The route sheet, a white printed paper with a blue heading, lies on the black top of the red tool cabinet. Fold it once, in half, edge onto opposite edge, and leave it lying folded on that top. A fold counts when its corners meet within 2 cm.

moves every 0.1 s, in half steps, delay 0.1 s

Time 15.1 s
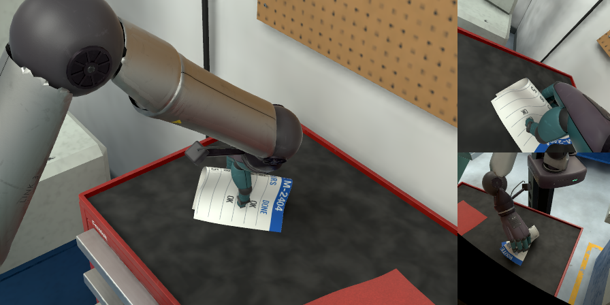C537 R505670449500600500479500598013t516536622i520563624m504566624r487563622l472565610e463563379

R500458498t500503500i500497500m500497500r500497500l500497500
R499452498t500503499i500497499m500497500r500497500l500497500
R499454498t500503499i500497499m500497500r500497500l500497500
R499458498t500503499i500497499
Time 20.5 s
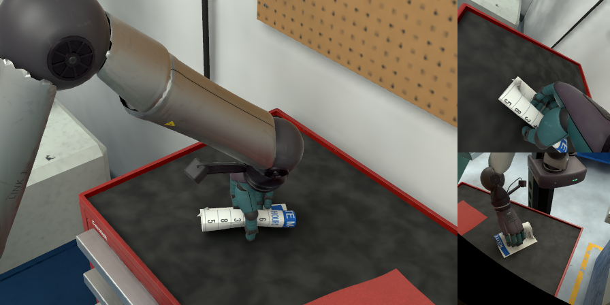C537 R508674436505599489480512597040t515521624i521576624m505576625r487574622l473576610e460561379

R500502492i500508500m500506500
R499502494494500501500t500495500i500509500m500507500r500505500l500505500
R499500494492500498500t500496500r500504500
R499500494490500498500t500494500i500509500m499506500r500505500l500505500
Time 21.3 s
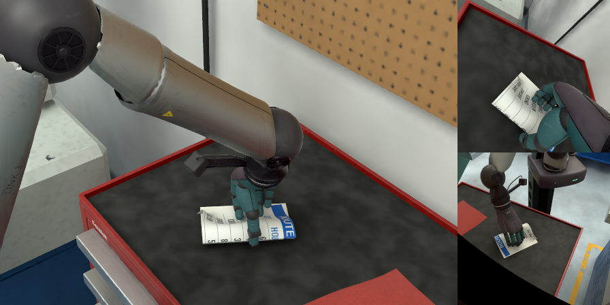C537 R508672434506598482480519596063t515510624i521588625m504589625r487584622l473586609e457560380

R499500496i501503500m500496500l500502500
Ri501501501
Ri501499501m500497501
Ri500498500m500499500
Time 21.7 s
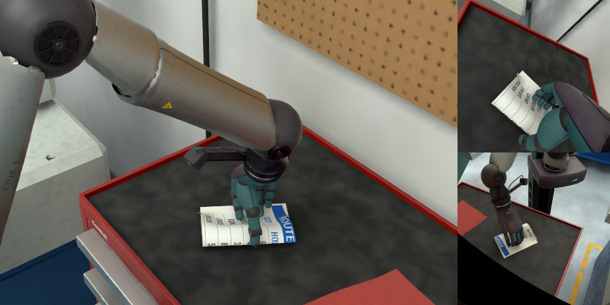C537 R508672433507597476481524595067t515508624i521592625m504587625r487587622l472589609e456560382

Ri500497500
Ri500497500
R497504497i500496500
hold
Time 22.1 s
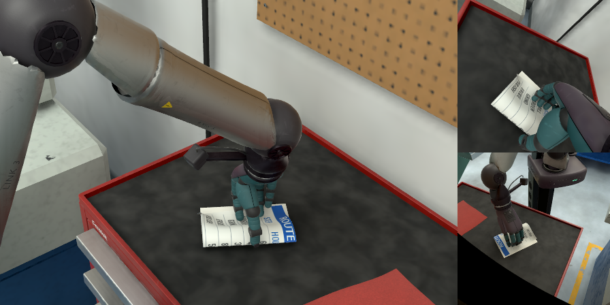C537 R508672433507597476481525595066t515507624i521590625m504586625r487587622l472589609e456560382

Ri500497500
hold
Ri500498500
Rt500501500i500498500m500499500r500499500l500499500
R498502501496500501500l500501500
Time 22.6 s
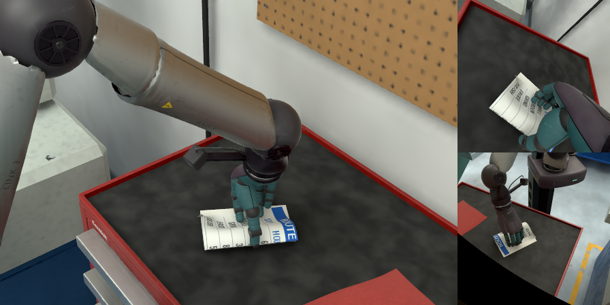C537 R508672433507597476481525595064t515507624i521586625m504586625r487587622l472589609e456560382

R497504503492502500500l500501500
R496502507485504501500l500499500
R498502510483506502500l500499500
R497500512479506501500l500501499
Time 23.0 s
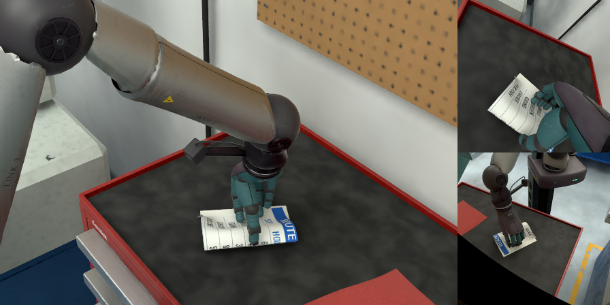C537 R508672434506596471482530594061t515508624i521583625m504585625r487586622l473587610e456561384

R499500512479506501500i500503501l499503499
R497498512480506499500l499503499
R498498510480506499500i500505501m501502501
R500500510484506498500i500506500
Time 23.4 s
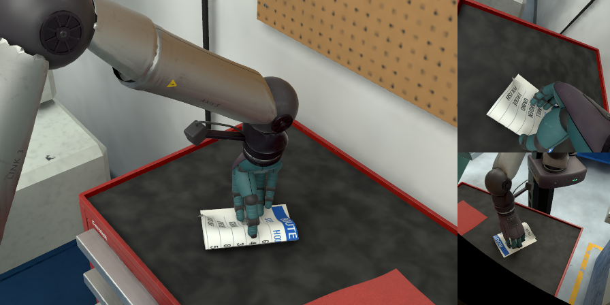C537 R508671436504592460485540590060t515508624i521581626m504584625r487586622l473585610e454562390

R499502506487504501500i500507500
R499502504492502500500l500503499
Ri500507499
R498504500i499508499
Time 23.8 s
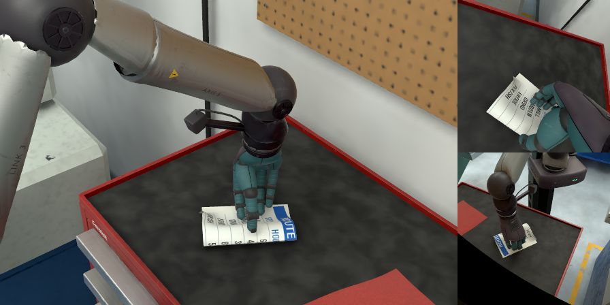C537 R508670437504589454487546588060t515508624i521582626m504585625r487586622l473585610e454564394

Rm500501500l499503499
hold
Rt500503500i500503500m500499500r500498500
Rt500504500i500499500r500493500l499496499
R498506500504500501500t500501500r500497500l499498499
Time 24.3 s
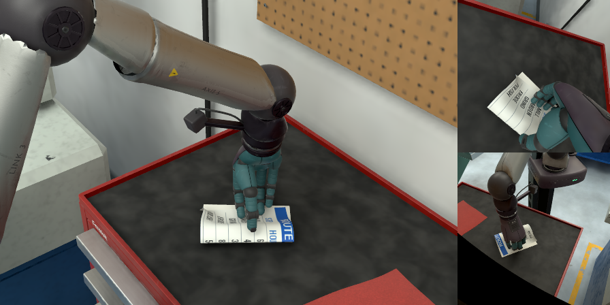C537 R508670437504588453488547588059t515510624i521584625m504585625r487585622l473585610e453564394

R498506500508500502500t500502500i500499500m500499500r500495500l500496499
R498506500512500501500t500507500i500497500m500498500r500496500l500498499
R499508498516500502500t500505500i500496500m500495500r500497500
R499510498522500503500t500501500i500499500m500499500r500496500l500497500
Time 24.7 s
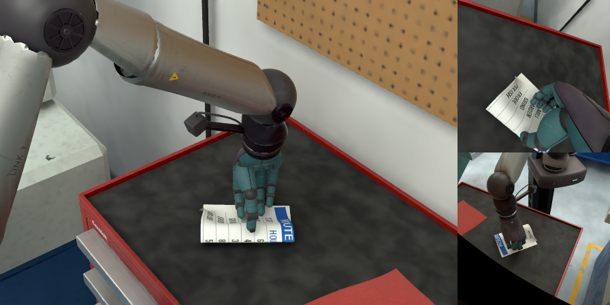C537 R508671438504591458487542590051t515515624i521580625m504581625r487578622l473580609e454564393

R499510496526500502500t500505499i500496500m500498500r500496500l500496500
R499510496530500503500t500499500i500501501l500497500
R498510493533500502500t500505499i500499500r500497500l500498500
R498510491534500504500t500510499i500497500m500498500l500498500
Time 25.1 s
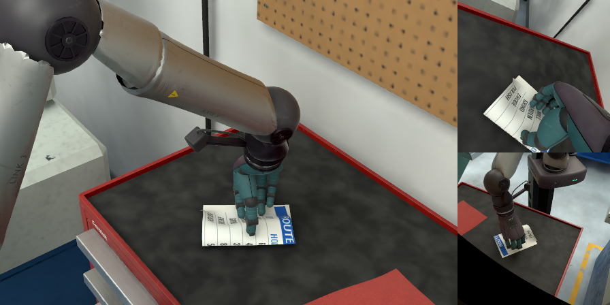C537 R508672438503595470487530594046t515515624i521575625m504577625r487575622l473576609e456562387

R498510489534500504500t501513499i500496500m500498500r500498500
R498510489532500504500m500497500r500498500l500498500
R498512489530500503500t500507499r500497500l500497500
R498512489526500502500t499492501i500505501m500502501r500505500l500505500e526506467
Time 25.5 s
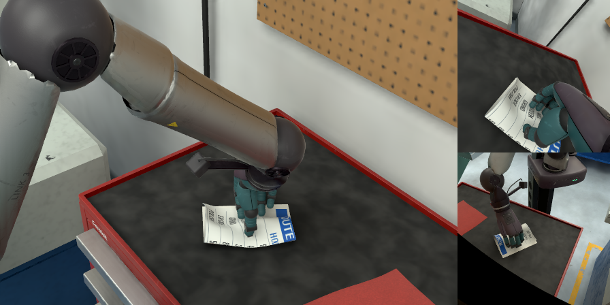C537 R508674438501599489487511599033t516525623i521572625m504575625r487572622l473574609e460562379

R500512492522500501500t499489501
R499512494514500501500t499488501i500506500
R499512496508500502500t499490501i500506500
R499512496t499490501i500501500
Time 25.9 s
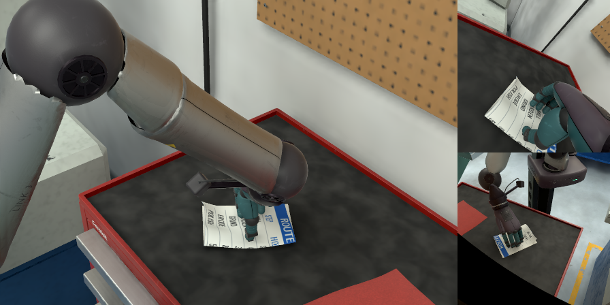C537 R508674438500600503487497599040t515521623i521577625m504577626r487577622l473579609e464562374

Rt499489501i500499500
Ri500498500
Rt500488502
Rt500488502
Rt500488501
Rt500488501
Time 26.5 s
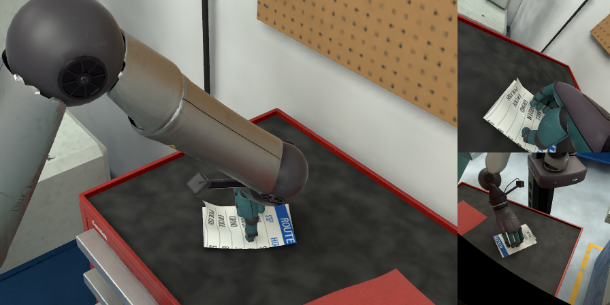C537 R508674438499600504487496599043t515519624i521577625m504577626r487577622l473579609e464562374

Rt500486500i500502500m500502500r500502500l500502500
R499512494494500499500
R501510494484500496500t500486500i500503500m500502500r500503500l500503500
R501508494482498496500t501487500i500503500m500503500r500503500l500503500
R501506494486500497500
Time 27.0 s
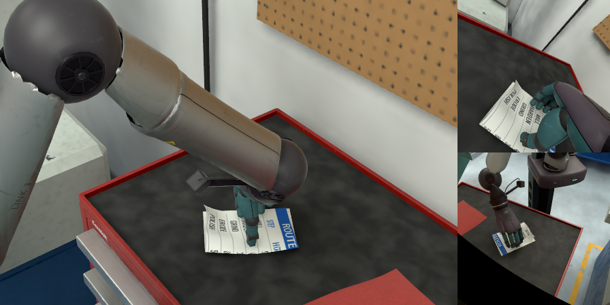C537 R508674437500600501487499599051t514512624i521578625m504578625r487579622l473581609e463562375

R502508492494500499500t501501500i500499500m500499500r500496500l500495500
R502510492502500500500t500510500i500495500m500497500r500493500l500493500
R502514492510500502500t500516500i500493500m500496500l500494500
R500516492516500504500t500514500i500493500
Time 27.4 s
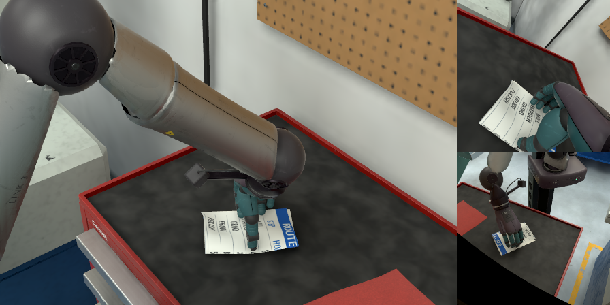C537 R508674437502600495486505599062t515503624i521580625m504580625r487578622l472580609e461561376

R500512490518500504500t500510499i500492499m500496499r500497500l500497500
R500508490519500505500t500505500i500494500m500495500r500495500l500495500
R499506494525500506500t500502500i500497500m500496500r500494500l500494500
R499504496532500505500m500497500r500495500l500495500
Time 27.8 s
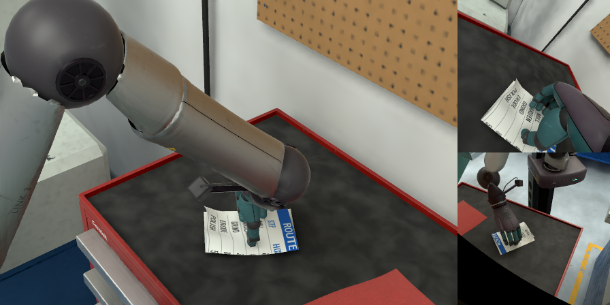C537 R509674436500600505486495599040t515517624i521572625m504574624r487572622l472573609e464562372

R499504494534500506500t499500500i500503500m500502500r500499500l500501500
R499504494534500504500t500494501i500510501m500509501r500514500l500514500
R499504496528500505500r500514500
Rt500492501i500506500m500506500r500509500
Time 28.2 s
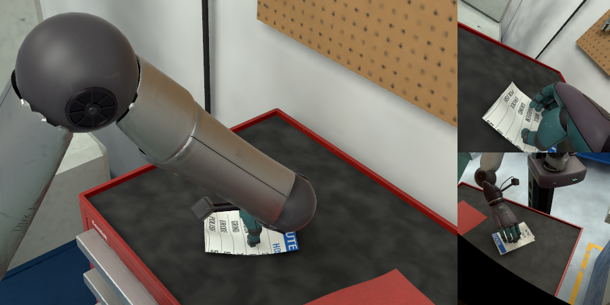C537 R509673435497598521487479597043t515517624i521575625m504575625r487571622l472575610e468564365

Rt500492501r500503500
Rt499492501
Rt499491500
hold
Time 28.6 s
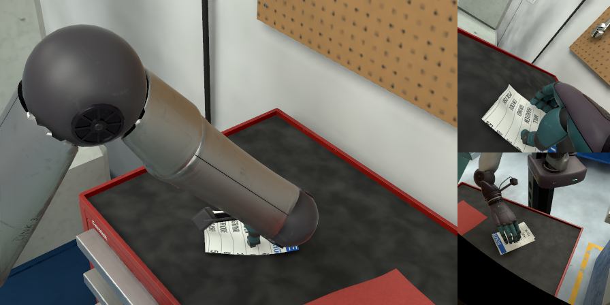C537 R509672435496596527487472595050t515516624i521581625m504581625r487581622l472584609e470565363

Rt500491500
Rt500490500
hold
hold
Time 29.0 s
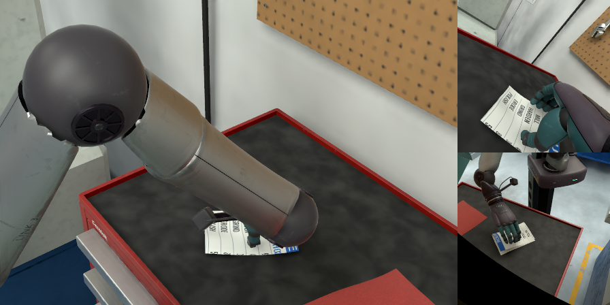C537 R509672435496596527487472595051t515515624i521581625m504581625r487581622l472584609e470565363

Rt500490501
Rt500489501
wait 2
R500512498506508501500t500488500
R500512498508514500500
R502512499512520501500t500488500
R502512499512522501500t500488500
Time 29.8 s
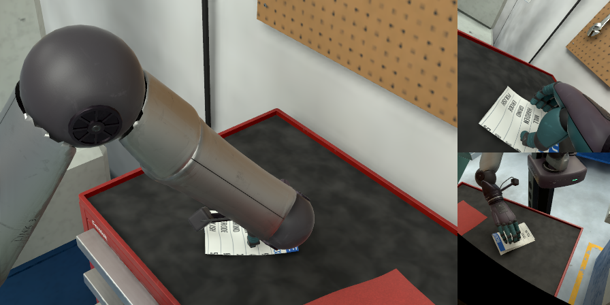C537 R509672436498596530492470595052t515514624i521581625m504581625r487581622l472584609e469564362

R503512497512524501500
R503512497512524501500
R503512497512524501500t501488500
R503512497513522499500
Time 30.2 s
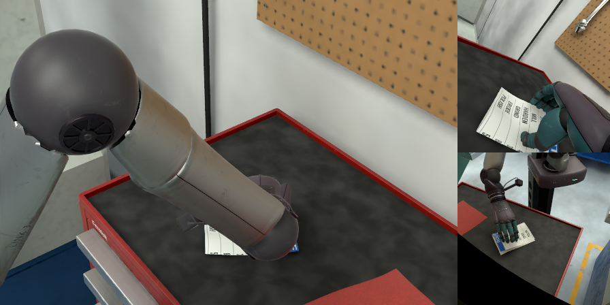C537 R510671435502594535505465594053t514513624i521581625m504581625r487581622l472584609e469564358

R503512497513522499500
R503512497513524499500t502488500
R503512495513524499500
R503512497513524497500
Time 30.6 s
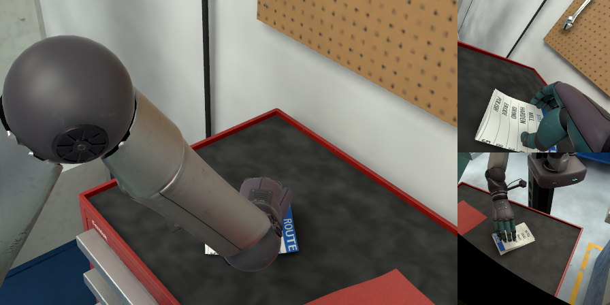C537 R511671435507592539515460591053t514513624i521581625m504581625r487581622l472584609e468563355

R505512497511530498500t503488500
R507512498506538499500
R506514499504544499500e485490536
R504516499502546500500e476486558
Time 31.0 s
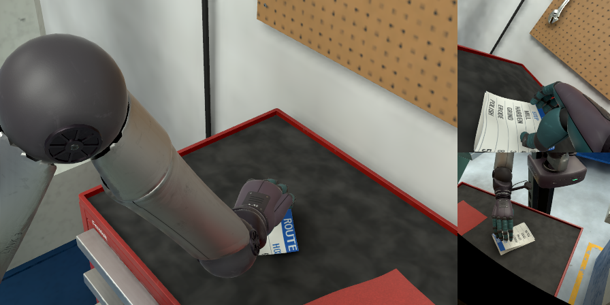C537 R512670434516590541533456584054t514512624i521581625m504581625r487581622l472584609e467562354

R503516497500546500500t503489500e466484582
R505516495500546500500t502497500i500498500m500498500r500498500l500498500e457486601
R503516495500548498500t502502500m500499500r500494500l500494500e451490612
R504516493502546499500t502507500i500495500m500497500l500494500e449496611
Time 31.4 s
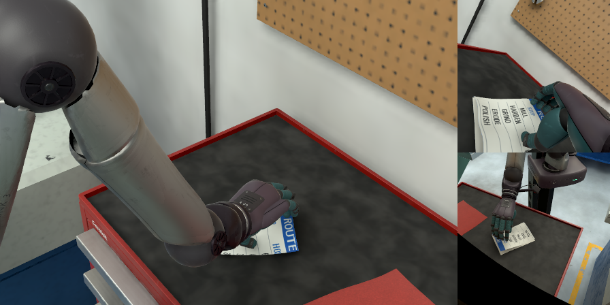C537 R513671433526590535554457572051t513514624i521580625m504580625r487580622l472582609e460558366

R503512495503532497500t502510499i500493499m500496499r500495500l500495500e454502596
Rt501495501i500501500m500499500r500503500l500503500e463506578
Rt501490501i500503500e468508564
R500504498t500487502e470508559
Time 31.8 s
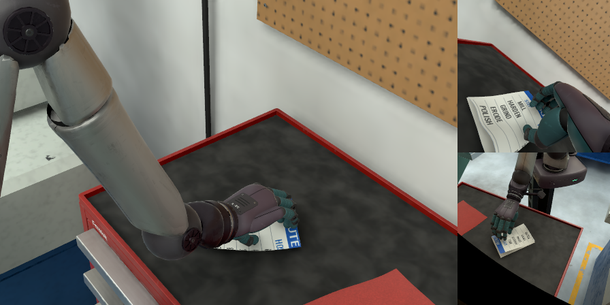C537 R514672433532589531565455562039t515523623i521577625m504578625r487577622l472579610e451558382

Rt500486501e471512559
Rt500485501e469514560
Rt500484501e469516562
Rt500483501e468520564
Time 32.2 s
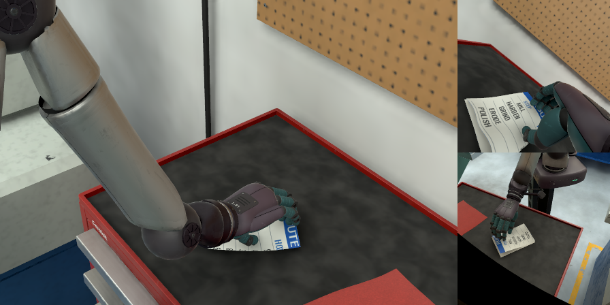C537 R514672433532589531565455561042t516521624i521579625m504578625r487579622l472581609e445559391

Rt499482501e466524566
Rt499482501e465528570
Rt499481500e462534573
Rt499481500e461540575
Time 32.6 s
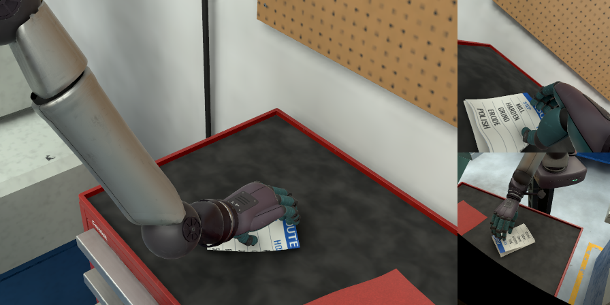C537 R514671433532589532565455561044t515519624i521579625m504578625r487579622l472581609e439562400

Rt499480500e459546579
Rt499480500e456554580
Rt499479500e456562582
Rt499479500e456568582
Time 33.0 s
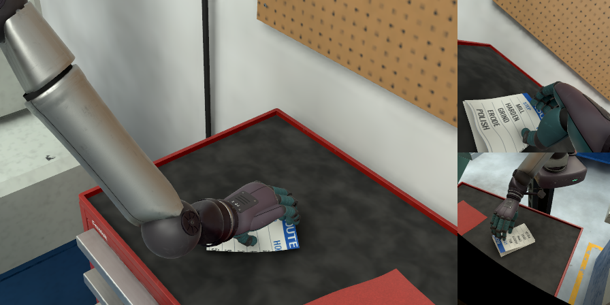C537 R514671433532589531565455561045t515518624i521579625m504578625r487579622l472581609e432568412

Rt499478500e456578582
Re454586581
Rt499478499e454596580
Rt499478499e455604576
